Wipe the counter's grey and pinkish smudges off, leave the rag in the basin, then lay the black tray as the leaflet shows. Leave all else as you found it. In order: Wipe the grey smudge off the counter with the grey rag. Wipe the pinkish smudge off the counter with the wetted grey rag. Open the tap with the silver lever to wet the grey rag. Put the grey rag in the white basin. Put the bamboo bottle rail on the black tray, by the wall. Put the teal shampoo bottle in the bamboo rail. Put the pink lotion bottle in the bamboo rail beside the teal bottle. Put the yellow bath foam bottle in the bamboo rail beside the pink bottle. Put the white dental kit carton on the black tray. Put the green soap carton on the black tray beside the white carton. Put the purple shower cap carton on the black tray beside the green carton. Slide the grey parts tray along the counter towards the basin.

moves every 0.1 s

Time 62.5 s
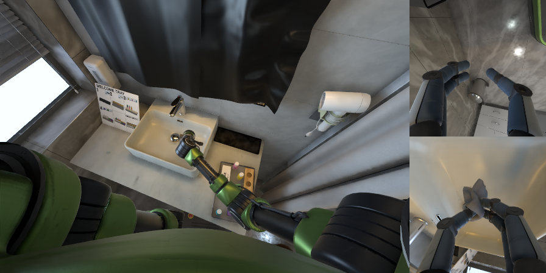C560 R466708359480594527475522406000t500495645i512510646m488509647e531650264 L375736251466594503575529441030t500524645i512477646m488477646e463652251

R497544498
R501535498
R502520498
R502509499
hold
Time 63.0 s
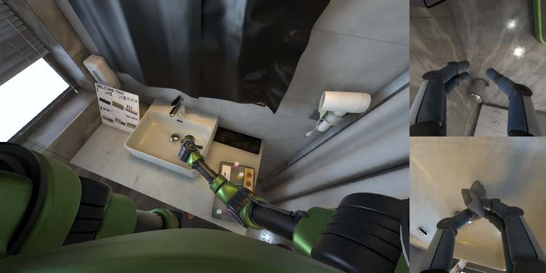C560 R466720359478594526479522405000t500495645i512510646m488509647e530650266 L375736251466594503575529441030t500524645i512477646m488477646e463652251

hold
R501499499500499500500
hold
hold
hold
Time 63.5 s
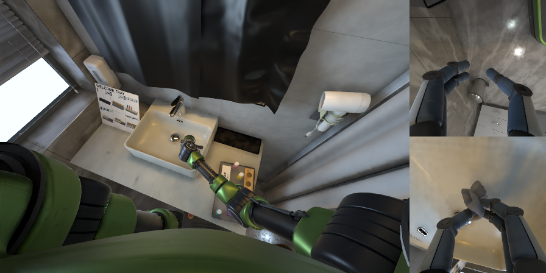C560 R466720359478594526480522404000t500495645i512510646m488509647e530650266 L375736251466594503575529441030t500524645i512477646m488477646e463652251

hold
hold
hold
R501499499
hold
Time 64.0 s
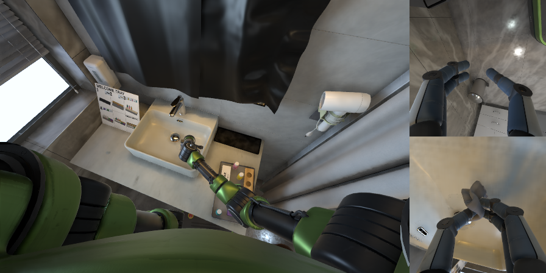C560 R466720359478594526480522404000t500495645i512510646m488509647e530650266 L375736251466594503575529441030t500524645i512477646m488477646e463652251

hold
Rt500522487i500486493m500482491
Rt500499497i500504499m500502498
Rt500472501i500525501m500522500
Rt500465501i500527502m500530500
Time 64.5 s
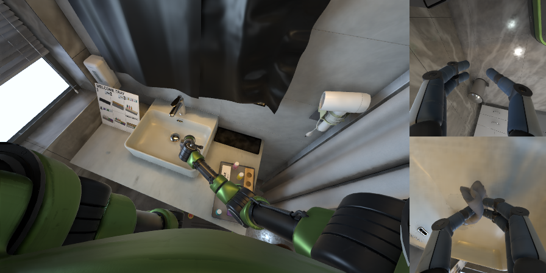C560 R466720359478594526480522404023t500481646i512523646m488520647e530650266 L375736251466594503575529441030t500524645i512477646m488477646e463652251

Rt500468501i500528501m500531500
Rt500481499i500515500m500518499
Rm500507499
Rt500497500
hold
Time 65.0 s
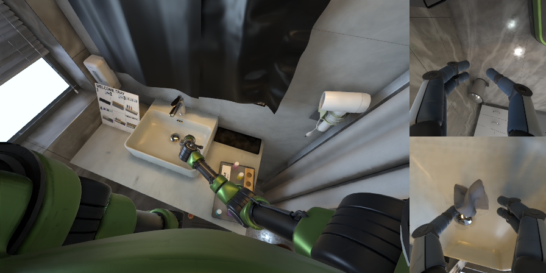C560 R466720359478594526480522404070t500456645i512543647m488543646e530650266 L375736251466594503575529441030t500524645i512477646m488477646e463652251

hold
hold
R501499499
hold
hold
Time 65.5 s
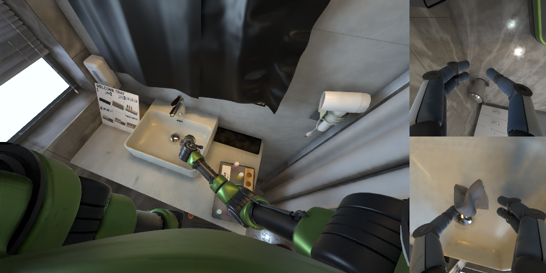C560 R466720359478594526480522404070t500456646i512543647m488543646e530650266 L375736251466594503575529441030t500524645i512477646m488477646e463652251

R501493499
R501483499
R501471499
R501463498
R501462498
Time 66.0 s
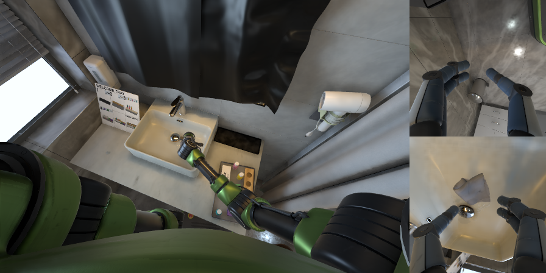C560 R466710359478594526480522404070t500456646i512543647m488543646e531650264 L375736251466594503575529441030t500524645i512477646m488477646e463652251

R501466498
R501476499
R501487499
hold
R500498499
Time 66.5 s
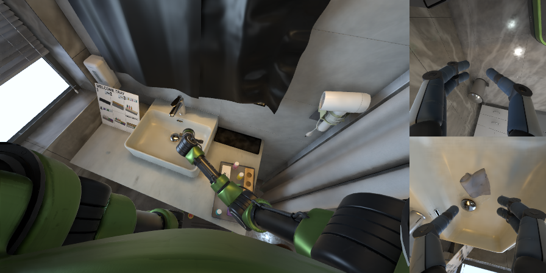C560 R466702359478594526480522404070t500456646i512543647m488543646e532651263 L375736251466594503575529441030t500524645i512477646m488477646e463652251

hold
hold
R511495492499506501500t500508500i500492500m500491501
R522491483498511502500t500512500i500488500m500488501
R537489472497519503500t500512500i500488500m500488500
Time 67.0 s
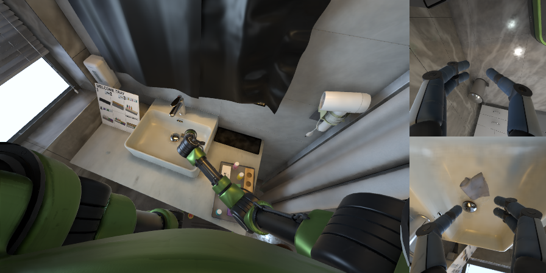C560 R470701356479594526472520406053t500465646i512535647m488534647e534651261 L375736251466594503575529441030t500524645i512477646m488477646e463652251

R546489464496524504500t500512500i500488500m500488500
R554491459495529505500t500512500i500488500m500487500
R559494456494531505500m500492500
R561499454494533505500t500508497i500493498m500494498
R562502453493534505500t500503500i500496500m500496500
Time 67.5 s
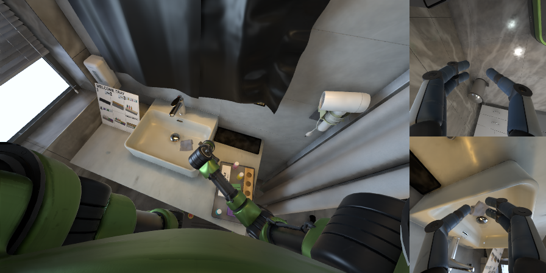C560 R494698338483595527433509426024t500480644i512521646m488521646e547655247 L375736251466594503575530441030t500524645i512477646m488477646e463652251

R561506453493534505500t500506498i500495499m500494499
R560509453493534505500t500514495i500489497m500488497
R560513453493533504500t500502500i500498500m500498500
R560515453492533504500t500506498i500494498m500494498
R559517453492532503500t500492504i500504502m500506502
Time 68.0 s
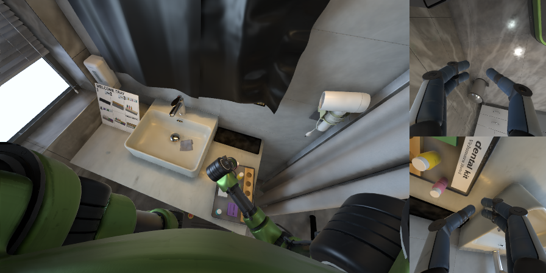C560 R520702318489596525406497467008t500488643i512513645m488512645e560654231 L375736252466594503575530441030t500524645i512477646m488477646e463652251

R558518453491532502500
R558520454489530500500
R556520455488528499500
R552520458486525497500t500499500i500501500
R544521463485521496500
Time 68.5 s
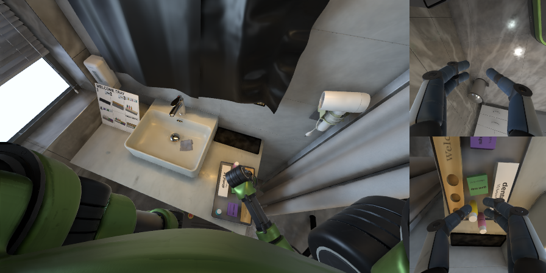C560 R544711299497599511401496510020t500481646i512518647m488518647e563650216 L375736252466594503575530441030t500524645i512477646m488477646e462652251

R531522474487515497500
R518523485490509498500
R508516494
hold
R501502500499500499500
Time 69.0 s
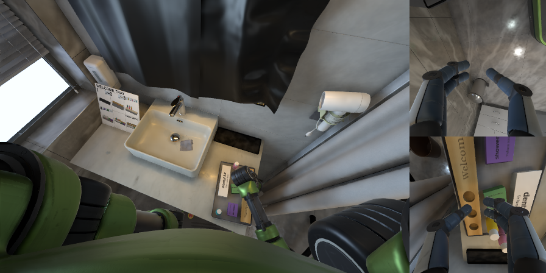C560 R551718293500600500402500521021t500480646i512518647m488518647e559650215 L375736251466594503575530441030t500524645i512477646m488477646e463652251

hold
hold
R503513499
R506525498
R508533498
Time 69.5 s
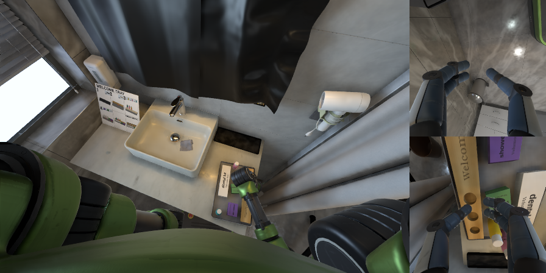C560 R552724293500600499402500521021t500480646i512518647m488518647e558650216 L375736252466594503575530441030t500524645i512477646m488477646e463652251

R507532498
R502524499501499500500
R496515500
R491507502
R488503503
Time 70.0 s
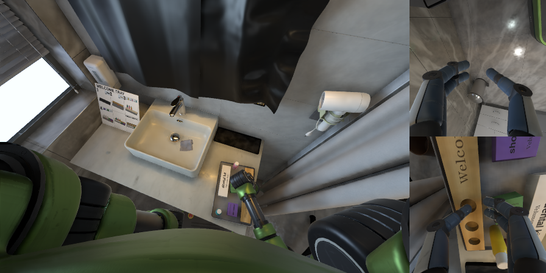C560 R552732293500600500402500521020t500480646i512518646m488518647e558651217 L375736252466594503575530441030t500524645i512477646m488477646e463652251

R487501503
R488500502
R495500500
R504501499
R509503498
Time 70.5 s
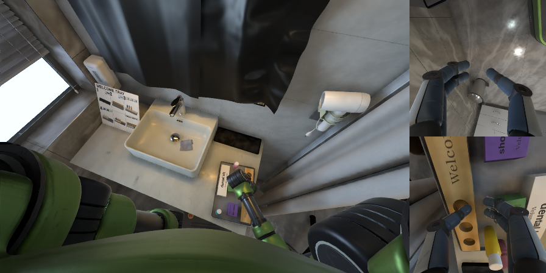C560 R549732293500600500402500521020t500480646i512518646m488518647e559651219 L375736252466594503575530441030t500524645i512477646m488477646e463652251

R510506497
R507509497
R504511498
R502508499
R501504500
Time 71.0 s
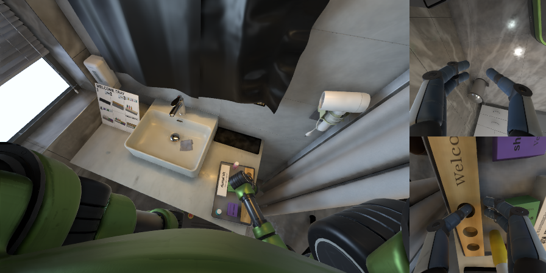C560 R552736293500600500402500521020t500481646i512518646m488518647e558651219 L375736252466594503575530441030t500524645i512477646m488477646e463652251

hold
hold
Rt500502500i500498500m500497500
Rt500505500i500495500m500495500
Rm500495500
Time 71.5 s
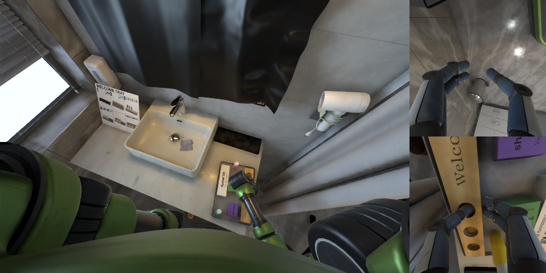C560 R552736293500600500402500521015t500483646i512515646m488515647e558651219 L375736252466594503575530441030t500524645i512477646m488477646e463652251

Rt500505500i500495500m500495500
Rt500505500i500495500m500495500
Rt500505500i500501500m500499500
Rt500505500i500501500
Rt500503498i500496498m500496498
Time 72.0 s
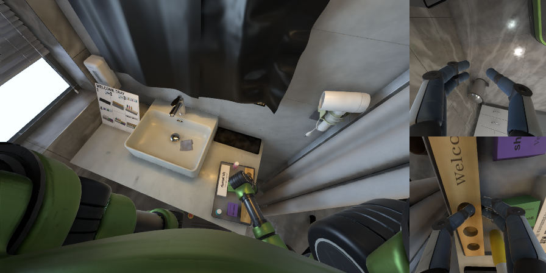C560 R552736293500600500402500521009t500488646i512514647m488514647e558651219 L375736252466594503575530441030t500524645i512477646m488477646e463652251

Rt500512494i500487496m500487495
Rt500521488i500480492m500479491
Rt500524486i500478490m500477489
hold
Rm500479490
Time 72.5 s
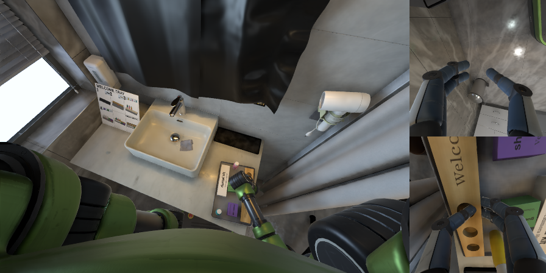C560 R552736293500600500402500521004t500490644i512511646m488511646e558651219 L375736252466594503575530441030t500524645i512477646m488477646e463652251

hold
hold
hold
hold
R500501500
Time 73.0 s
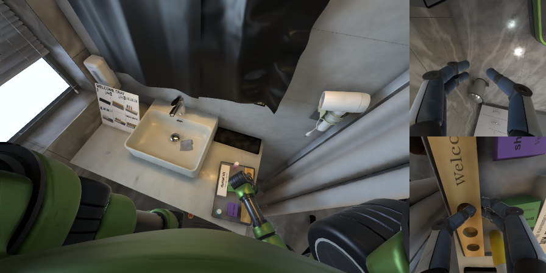C560 R552736293500600500402500521004t500490644i512511646m488511646e558651219 L375736252466594503575530441030t500524645i512477646m488477646e463652251

hold
hold
R500489500
R501478501
R506471504503496499500
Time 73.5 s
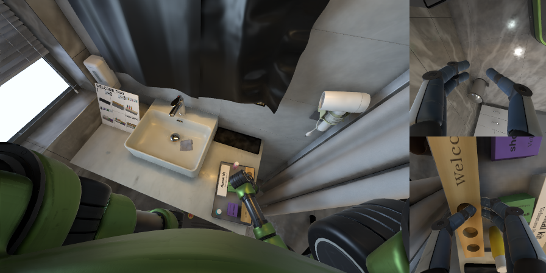C560 R552732293500600500402500521004t500490644i512511646m488511646e558651218 L375736252466594503575530441030t500524645i512477646m488477646e462652251

R514473507506491499500
R522479515509486498500
R528483522509483497500
R529485530509481496500
R527486535508480495500
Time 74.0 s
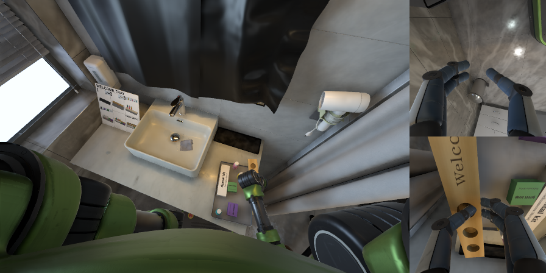C560 R562723302502599512400502498004t500490644i512511646m488511646e555649212 L375736252466594503575530441030t500524645i512477646m488477646e462652251

R522487540507479495500
R518488543506479494500
R512488546505479494500
R508489548504479494500
R503489550503478494500
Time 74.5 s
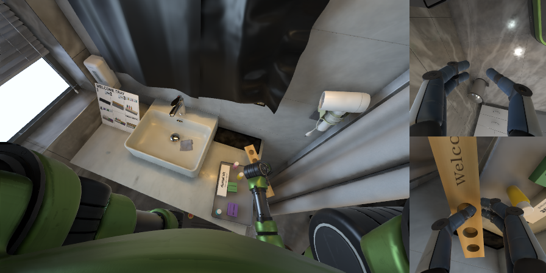C560 R568718322504598520406511467004t500490644i512511646m488511646e551652218 L375736252466594503575530441030t500524645i512477646m488477646e463652251

R500490551502478494500
R495491552501478494500
R491492553500479495500
R487493554498479495500
R485494554497479496500
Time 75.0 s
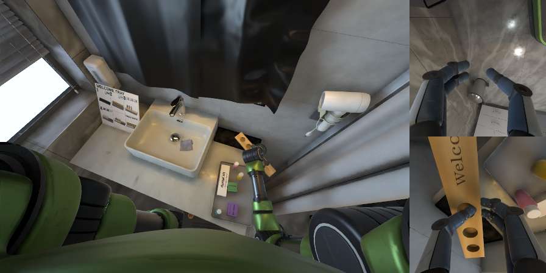C560 R565715345505598521423517439004t500490644i512511646m488511646e550654235 L375736251466594503575530441030t500524645i512477646m488477646e462652251

R482497554496478496500
R480499553496478497500
R479502552495479498500
R478505550494479499500
R479511547492480500500
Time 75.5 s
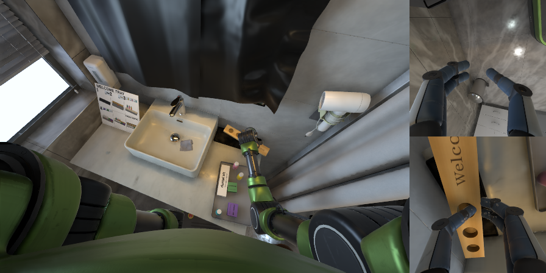C560 R556717368503599513448513416004t500490644i512511646m488511646e550654258 L375736251466594503575530441030t500524645i512477646m488477646e463652251

R481516543491481500500
R486521535491484501500
R491524526491486501500t500522488
R497525517494491501500
R501523510497495501500
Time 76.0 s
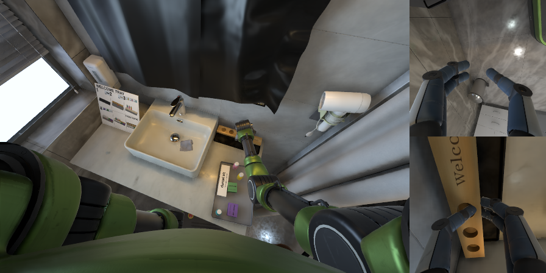C560 R552727381500600500467501406004t500490644i512511646m488511646e549647280 L375736251466594503575530441030t500524645i512477646m488477646e463652250

R502516504
hold
hold
hold
hold
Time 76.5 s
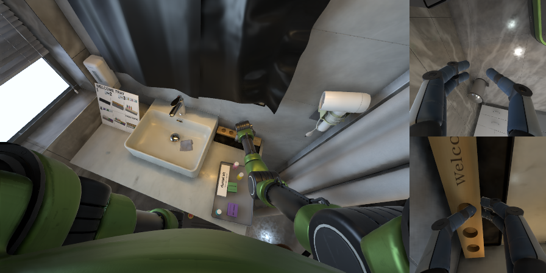C560 R552731382500600500467500405004t500490644i512511646m488511646e549645284 L375736251466594503575530441030t500524645i512477646m488477646e463652251

hold
R500499500
R501501501499500499500
R502502502
R502503502
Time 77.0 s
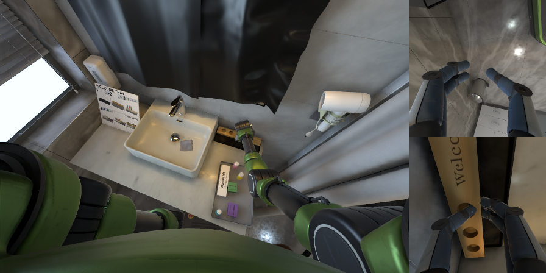C560 R552731382501600499467500405004t500490644i512511646m488511646e549645285 L375736251466594503575530441030t500524645i512477646m488477646e463652251

R502504502499500500500
R501504500i500478489m500478489
R501504500
R500504499
R501503501
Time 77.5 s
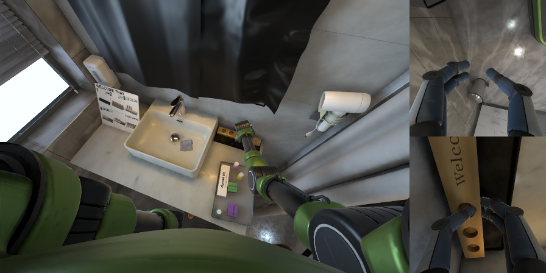C560 R553734383500600498467499405004t500490644i512511646m488511646e549643288 L375736251466594503575530441030t500524645i512477646m488477646e463652251

R501503502
R501502502
R501503501
R501502500
hold
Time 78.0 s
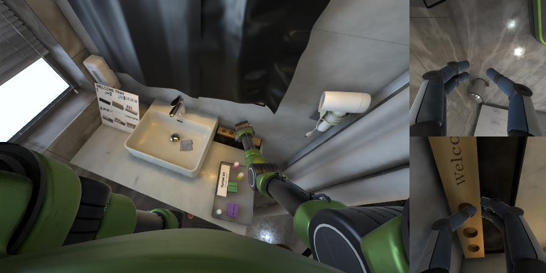C560 R553736384501600498467499405004t500490644i512511646m488511646e549642290 L375736251466594503575530441030t500524645i512477646m488477646e463652251

hold
R500499499
hold
hold
Rt500511495i500488495m500489495
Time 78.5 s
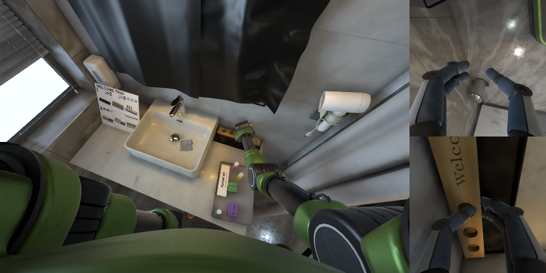C560 R553736384501600498467499405005t500490644i512511646m488511646e549642290 L375736251466594503575530441030t500524645i512477646m488477646e463652251

Rt500501500i500499500m500499500
Rt500499500i500501500m500501500
R500500499t500498500i500503500m500503500
Rt500497499i500503499m500503499
Ri500503500m500503500
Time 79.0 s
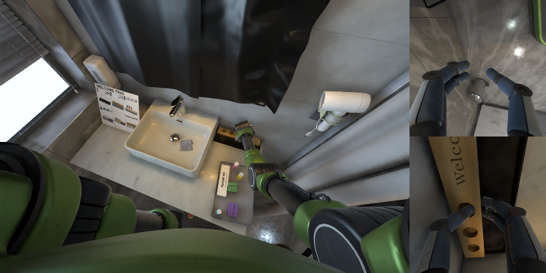C560 R553736384501600498467499405011t500486644i512515646m488514646e549642290 L375736251466594503575530441030t500524645i512477646m488477646e463652251

Rt500497500i500502500m500502500
hold
hold
hold
hold
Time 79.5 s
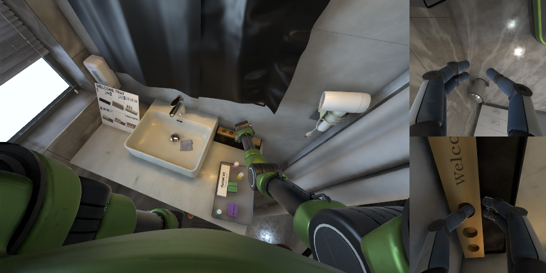C560 R553736384501600499467499405014t500484644i512516647m488516646e549642290 L375736251466594503575530441030t500524645i512477646m488477646e463652251

R501488499
R500476497
R494469486505499502500i500501500m500501500
R486470472510497504500t500499501
R478472455512496505500t500498501
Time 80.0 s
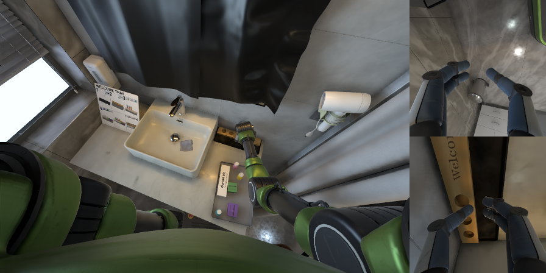C560 R550726378498600505469504405016t500483645i512517647m488517646e549648278 L375736251466594503575529441030t500524645i512477646m488477646e463652250

R472472445512496505500
R469474439509497505500
R468476437508498505500
R468477438506498504500
R467478438505497504500
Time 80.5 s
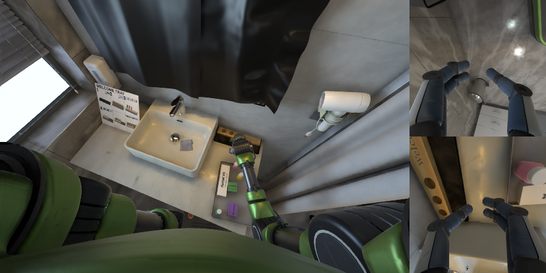C560 R537715354491598519472516405018t500482645i512517647m488517646e550655245 L375736252466594503575530441030t500524645i512477646m488477646e463652251

R467478438505497504500
R467478437504497504500
R467478437504498503500
R466479437504498503500
R466480437504498503500
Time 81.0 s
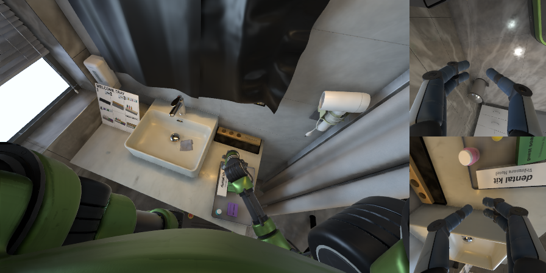C560 R522705327486596525475521406018t500482645i512517647m488517646e560652220 L375736252466594503575530441030t500524645i512477646m488477646e463652251

R467480439503498504500
R470481444503498504500
R474484450502498503500
R479487459502498502500
R483490469
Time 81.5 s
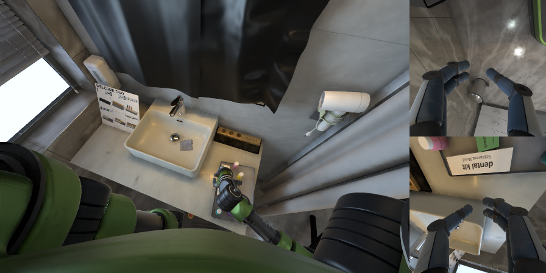C560 R510698305482594529477524406018t500482645i512517647m488517646e580646216 L375736252466594503575530441030t500524645i512477646m488477646e462652251

R489494481
R494498491500499501500
hold
hold
hold
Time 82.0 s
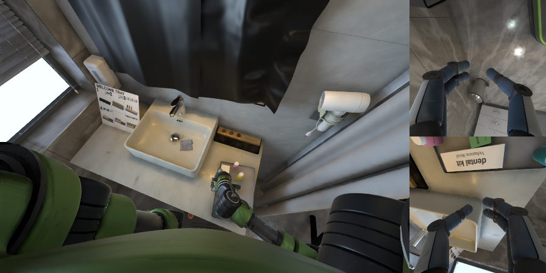C560 R508697301481594529477524406018t500482645i512517647m488517646e585645219 L375736252466594503575530441030t500524645i512477646m488477646e463652251

B500499500
B500491500
B500477499
R503500500 B500462499
B501453499
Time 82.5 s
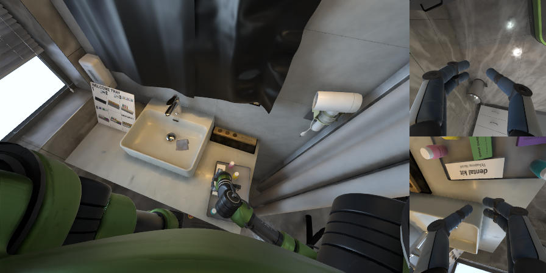C560 R510697301481594529477524406018t500482645i512517647m488517646e585645218 L377737251466594503575529441030t500524645i512477646m488477646e464652251

B501449499
B500452499
B500462499
B500478500
R492499500
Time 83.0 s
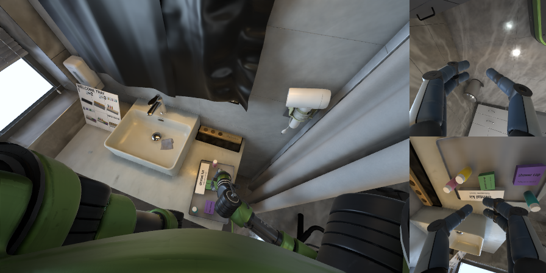C560 R506697302480594529477524406018t500482645i512517647m488517646e580645219 L373735252465594503575530441030t500524645i512477646m488477646e458652252

hold
hold
hold
hold
hold
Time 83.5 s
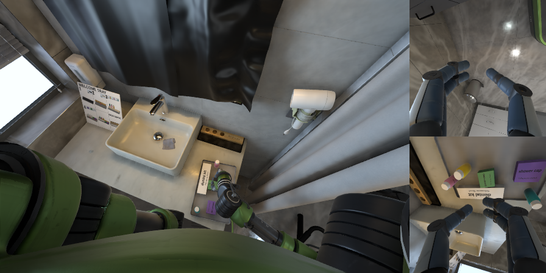C560 R508697302481594529477524406018t500482645i512517647m488517646e585645218 L375736252466594503575530441030t500524645i512477646m488477646e463652251

hold
hold
hold
R498500500
R500504500e500504500 L500504500e500504500
